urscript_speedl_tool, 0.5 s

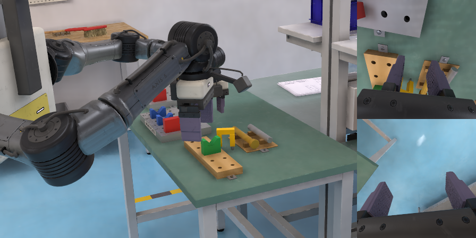R 12 394 1050, 0 100 0, -27 0 -96, 94. L 75 603 1748, -1 100 0, 94 1 34, 41. Base. Camera 699, -2 34 94, 100 7 0

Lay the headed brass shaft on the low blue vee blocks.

speedl(in_tool([0.000, 0.000, 0.000, 0.00, 0.00, 0.00]), a=5) # right
rq_move(0) # right
speedl(in_tool([-0.164, 0.097, 0.037, -0.01, -0.01, 0.02]), a=5) # left
rq_move(145) # left
set_base([0.000, 0.000, 0.000])
